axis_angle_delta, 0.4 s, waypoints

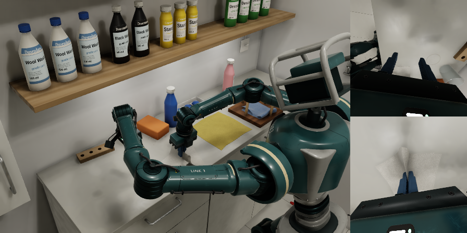R 469 141 36, 12 -1 -99, -8 -100 0, 3. L 487 370 132, 0 -12 -99, 100 -7 0, 57. Base. Camera -288 839 916, 63 -55 -56, -66 -75 0

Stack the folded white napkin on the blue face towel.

right position: -0.1 -1.0 8.0; rotation: -0.10 -0.98 -0.19 7.7; gripper: 0.0
left position: 0.0 -1.7 0.0
base: 0.0 0.0 0.0
